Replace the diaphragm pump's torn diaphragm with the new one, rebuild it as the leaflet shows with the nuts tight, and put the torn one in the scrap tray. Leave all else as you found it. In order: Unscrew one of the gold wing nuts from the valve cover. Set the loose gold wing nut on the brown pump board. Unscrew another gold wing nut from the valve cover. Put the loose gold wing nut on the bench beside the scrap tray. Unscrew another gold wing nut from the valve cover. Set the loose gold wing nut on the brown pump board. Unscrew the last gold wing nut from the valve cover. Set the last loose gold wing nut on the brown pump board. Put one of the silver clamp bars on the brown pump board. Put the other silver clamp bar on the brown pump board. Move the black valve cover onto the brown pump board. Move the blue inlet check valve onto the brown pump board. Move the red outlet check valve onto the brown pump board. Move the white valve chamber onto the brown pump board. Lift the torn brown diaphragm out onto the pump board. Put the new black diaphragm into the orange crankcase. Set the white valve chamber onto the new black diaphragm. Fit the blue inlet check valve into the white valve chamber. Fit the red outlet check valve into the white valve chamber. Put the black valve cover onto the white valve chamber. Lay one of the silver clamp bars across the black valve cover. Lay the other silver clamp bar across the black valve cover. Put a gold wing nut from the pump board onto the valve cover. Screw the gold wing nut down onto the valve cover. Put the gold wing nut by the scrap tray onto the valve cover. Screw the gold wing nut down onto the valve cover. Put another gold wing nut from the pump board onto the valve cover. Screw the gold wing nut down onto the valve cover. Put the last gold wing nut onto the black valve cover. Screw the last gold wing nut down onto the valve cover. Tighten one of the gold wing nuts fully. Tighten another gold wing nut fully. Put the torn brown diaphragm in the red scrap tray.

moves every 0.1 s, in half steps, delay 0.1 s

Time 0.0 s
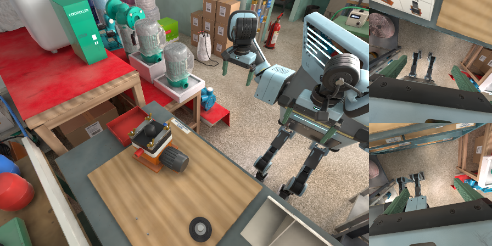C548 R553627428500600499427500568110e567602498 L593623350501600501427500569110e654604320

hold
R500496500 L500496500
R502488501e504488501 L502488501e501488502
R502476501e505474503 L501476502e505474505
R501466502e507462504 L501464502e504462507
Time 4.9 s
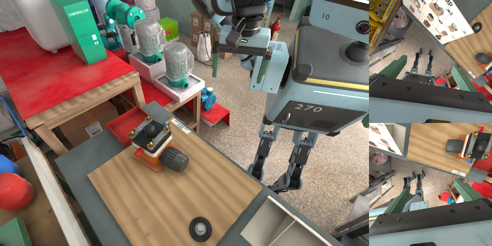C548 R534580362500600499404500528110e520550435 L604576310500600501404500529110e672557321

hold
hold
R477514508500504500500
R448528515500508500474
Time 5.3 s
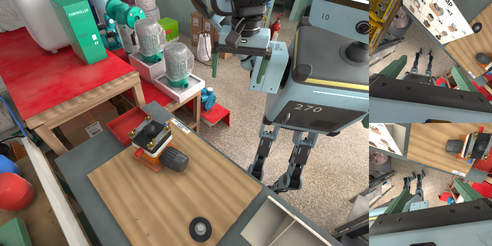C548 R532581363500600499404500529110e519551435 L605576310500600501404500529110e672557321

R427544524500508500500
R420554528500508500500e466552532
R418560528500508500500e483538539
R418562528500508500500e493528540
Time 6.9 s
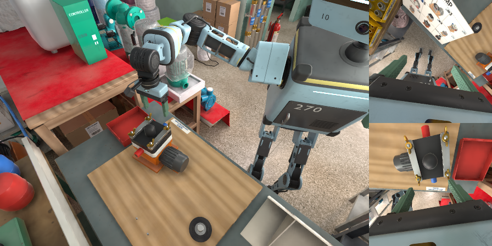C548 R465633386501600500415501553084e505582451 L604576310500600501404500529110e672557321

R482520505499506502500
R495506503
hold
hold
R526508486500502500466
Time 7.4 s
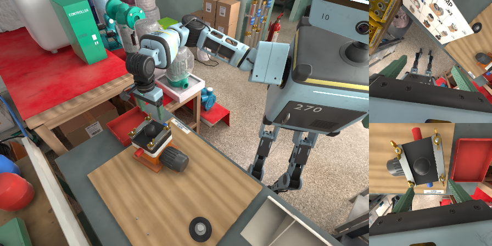C548 R463636387500600500417500555084e505582451 L604576310500600501404500529110e672557321

R553520471500504500460
R565528466500504500460
R560534469500504500465
R539546479
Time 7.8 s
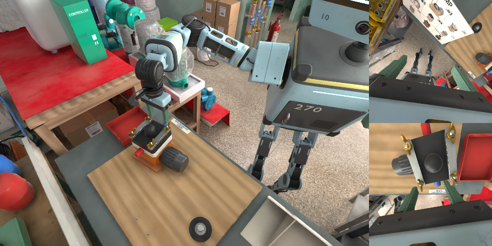C548 R473640381500600500418500557049e505582451 L604576310500600501404500529110e672557321

R517552492500502500493
R502538499
R500518500
R500506500
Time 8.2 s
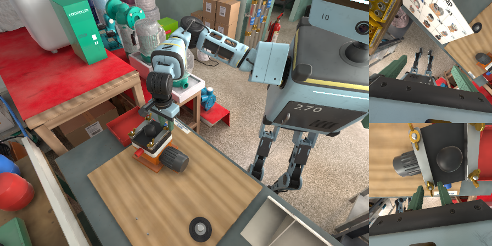C548 R477649379500600500419500558034e504584451 L604576310500600501404500529110e672557321

hold
hold
R500498500500500500466
hold
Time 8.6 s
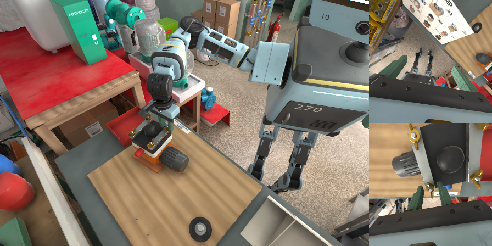C548 R477650379500600500419500558034e504584451 L604576310500600501404500529110e672557321

hold
hold
R500500500500494500500
R500500500500466500500
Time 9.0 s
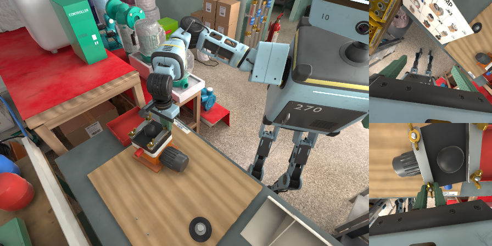C548 R477649379500600500419500558017e504584451 L604576310500600501404500529110e672557321

R500500500498434499500
R500500500498416499500
R500500500500414500500
R500500500500414500500
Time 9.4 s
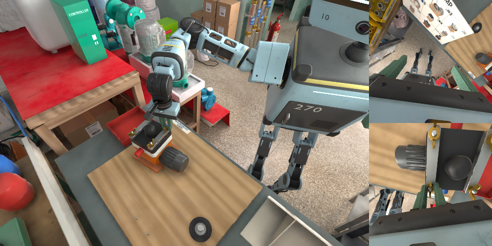C548 R477649379500600500401500514017e504585451 L604576310500600501404500529110e672557321

R500500500500414500500
R500500500498414499500
R501500498498420499500
R501500498500450500500
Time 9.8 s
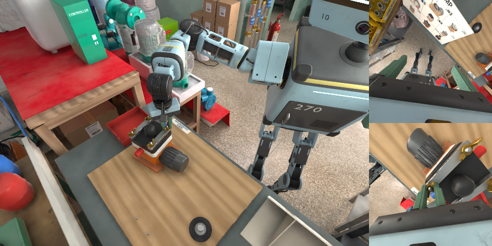C548 R477649379500600500411500454017e503587451 L604576310500600501404500529110e672557321

R500500500500480500500
hold
hold
R502498499501500498531
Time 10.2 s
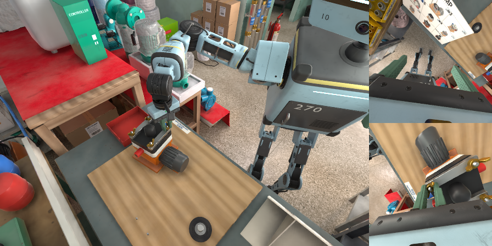C548 R477649379499600500419500441017e503587451 L604576310500600501404500529110e672557321

R502496501
R500488516
R499480527500502500500
R514482502499504502500
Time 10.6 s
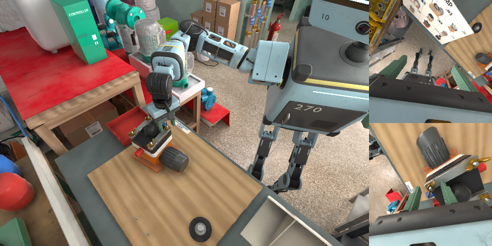C548 R477648381500600500419500441048e505585454 L604576310500600501404500529110e672557321

R531494469500506500500
R547502465500506500500
R552502485500506500500
R545500518500506500500
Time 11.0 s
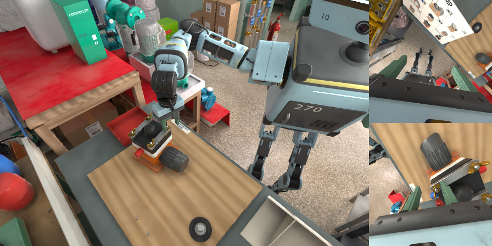C548 R484646376499600500417499444048e504586452 L604576310500600501404500529110e672557321

R530498541501506498500
R504500555501508498500
R477500556501508498500
R457500538501506498500
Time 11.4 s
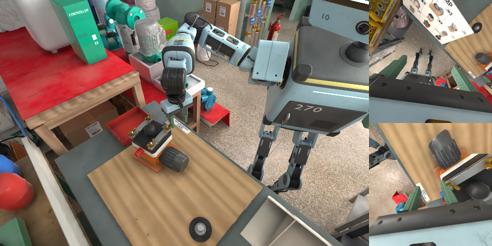C548 R488646385500600500414499448048e510580459 L605576310500600501404500529110e672557321

R448500517500506500500
R454500486500508500500
R469500461502508501500
R492500444501506502500
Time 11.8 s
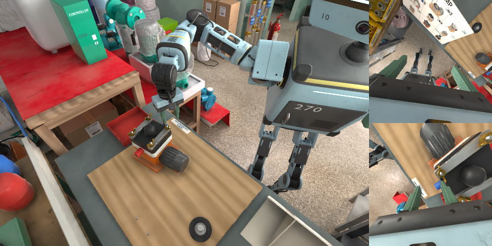C548 R479646386501600500412501453047e507582456 L604576311500600501404500529110e672557321

R516500440499506502500
R540500453498506501500
R552500475500506500500
R548500507500506500500
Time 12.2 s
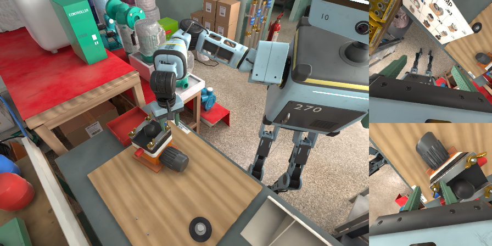C548 R483646376500600500410500457048e503586451 L604576310500600501404500529110e672557321

R537500533498508499500
R513500553498508499500
R488500559501506498500
R465500546501506498500
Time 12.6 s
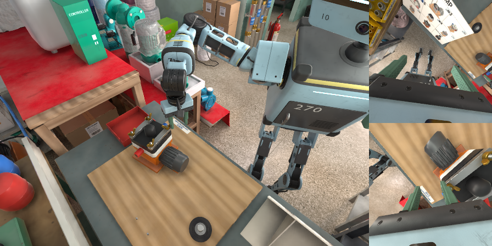C548 R488646383499600499408499461048e510580458 L604576310500600501404500529110e672557321

R451500526500508500500
R452500493500508500500e483518485
R463500467502506501500
R486500446502506501500
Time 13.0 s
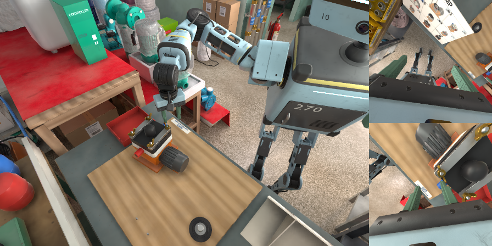C548 R480646386500600500406500466047e507582456 L604576311500600501404500529110e672557321

R508502438500506500500
R531502446499506502500
R547500465499506502500
R550500499500506500500
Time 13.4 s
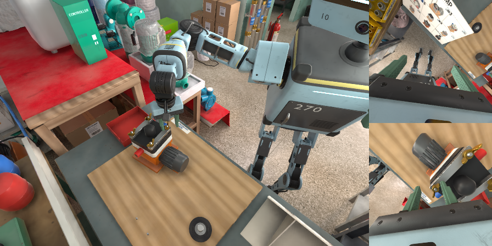C548 R482646375500600500404500471048e502587449 L604576310500600501404500529110e672557321

R542500528499506498500
R521500551499508498500
R498500560500508500500
R473500553500506500500
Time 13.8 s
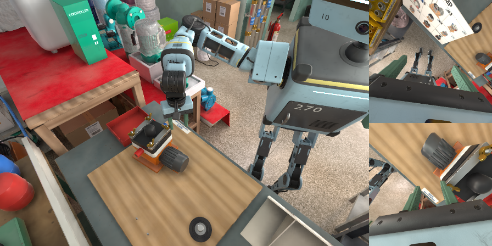C548 R489646381500600500403500476048e508580457 L604576310500600501404500529110e672557321

R458500534501506498500
R452500502501508498500
R458500472502508501500
R475500448501506502500
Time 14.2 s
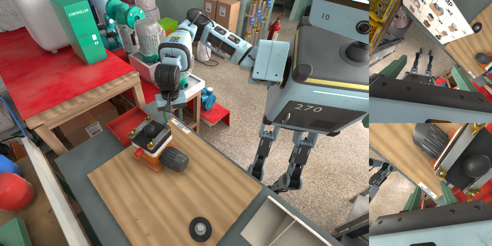C548 R481646386501600500402501480047e508581456 L604576311500600501404500529110e672557321

R496500437499506502500
R523500444
R533500463
R499500504
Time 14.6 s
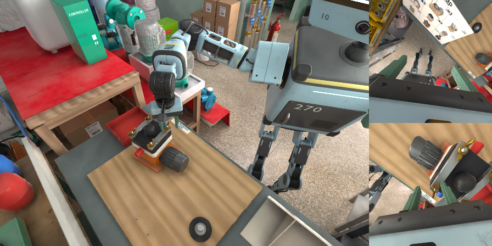C548 R482646374500600500401500484048e502587449 L604576310500600501404500529110e672557321

R460500535
R460500533
R484500514
hold
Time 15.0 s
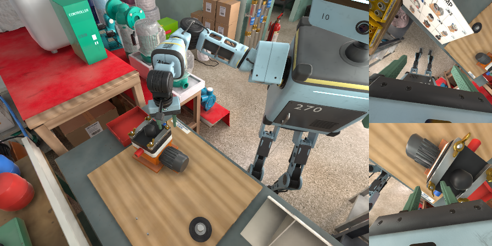C548 R477646379500600500401500484048e504585451 L604576311500600501404500529110e672557321

hold
hold
hold
R501508498500502500487
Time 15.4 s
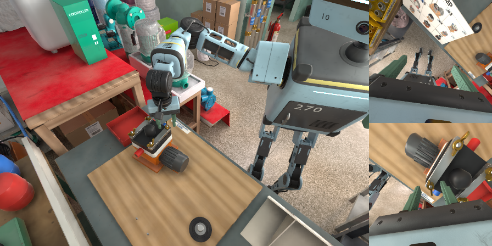C548 R477646379500600500401500484048e504585451 L604576310500600501404500529110e672557321

R501516496500504500486
R501514498500504500500
R500508500500504500500
hold
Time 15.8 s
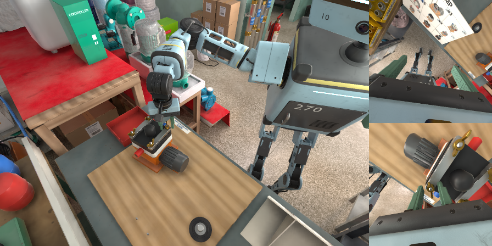C548 R477648378500600500401500486034e504585451 L604576310500600501404500529110e672557321

hold
hold
R500500500500500500466
hold
hold
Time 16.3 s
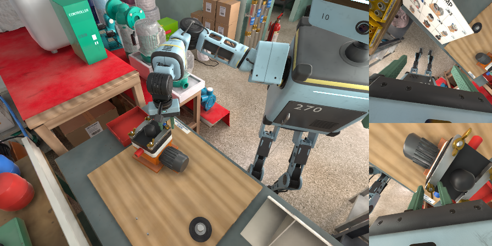C548 R477649378500600500401500487023e504585451 L604576310500600501404500529110e672557321

hold
hold
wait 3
R502476501
R506456502
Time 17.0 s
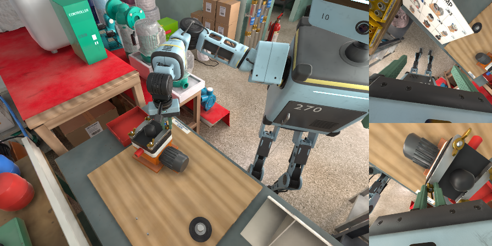C548 R477648378500600500401500487017e504585451 L604576310500600501404500529110e672557321

R532460504500502500500
R558482507500504500500
R580512509500504500500e517488523
R590542512501504498500
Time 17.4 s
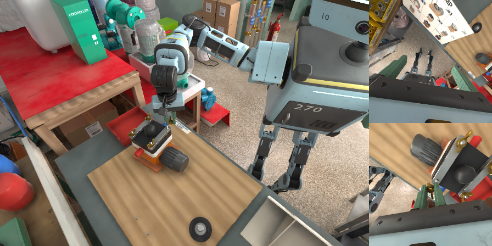C548 R485642379499600500401499489017e507581455 L604576310500600501404500529110e672557321

R586566511501504498500
R574582510501504498500
R561594506501504498500
R546600504500504500500
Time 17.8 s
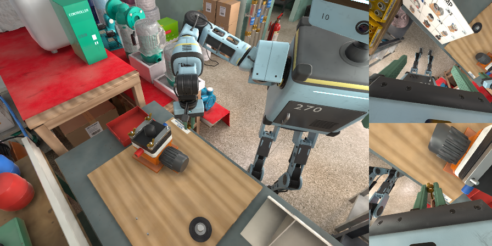C548 R503657381500600500400500492017e507581455 L604576310500600501404500529110e672557321

R534606503500504500500
R522604502498504499500
R514592502500504500500
R506574502500504500500
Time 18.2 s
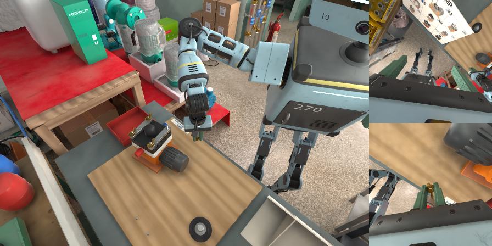C548 R509680382500600500400500495017e502588449 L604576310500600501404500529110e672557321

R502550501500504500500
R500530500
R500514500
hold
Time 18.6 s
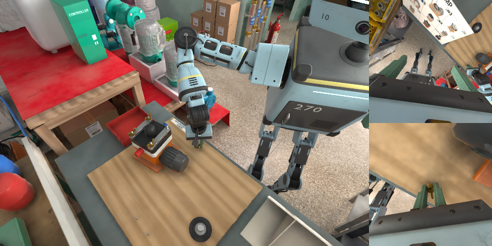C548 R510690382500600500400500497017e500592446 L604576310500600501404500529110e672557321

hold
hold
R500500500500500500519
hold
hold
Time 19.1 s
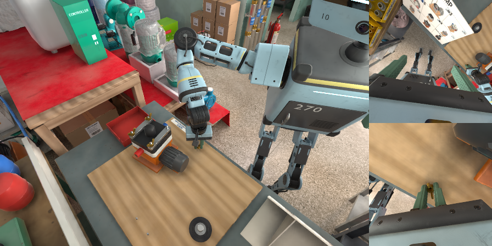C548 R510690382500600500400500497028e499592446 L604576310500600501404500529110e672557321

hold
hold
hold
R500464500500502500500
R498428499500504500500e519466530
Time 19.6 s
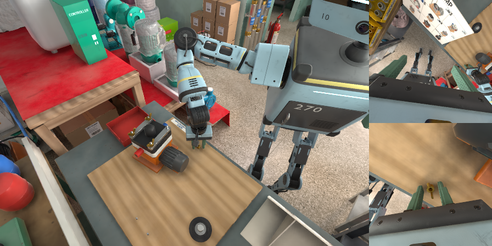C548 R510687382500600500400500497036e500591447 L604576310500600501404500529110e672557321

R494404500500510500500
R488398499500516500500
R476396498500518500500
R464398494500518500500
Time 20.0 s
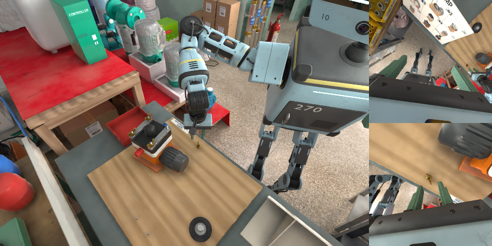C548 R507666382500600500400500507036e506582454 L604576310500600501404500529110e672557321

R452402493501518498500
R441412490502518499500
R426420488502518501500e493506494
R417430486500518500500
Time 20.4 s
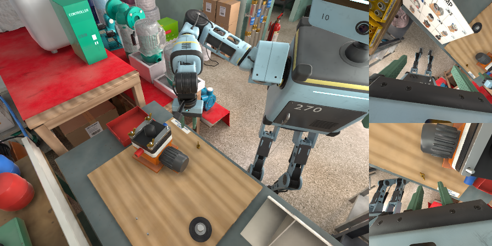C548 R495646380500600500402500520036e508580455 L604576310500600501404500529110e672557321

R407442485500518500500
R403456484502518501500
R397466483499518502500
R395476482499518502500
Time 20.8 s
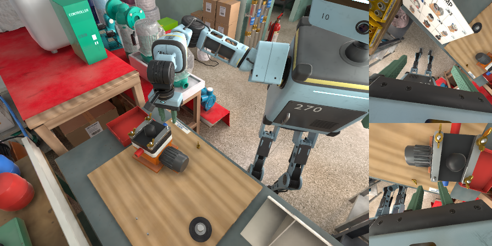C548 R474635377500600500406500533036e503584449 L604576310500600501404500529110e672557321

R409490486499516502500
R425500488501512502500
R433502488501510502500e479538457
R439510490500510500500e484524458
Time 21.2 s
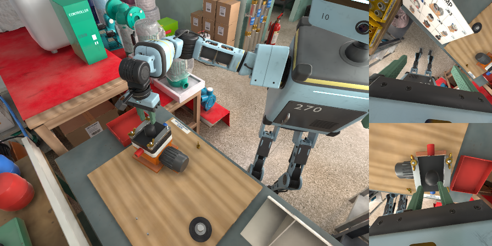C548 R457634374500600500410500543036e497593439 L604576310500600501404500529110e672557321

R442518493500512500500e495490465
R446522492499512502500e498466462
R449518490499512502500e503456459
R461528491499514502500
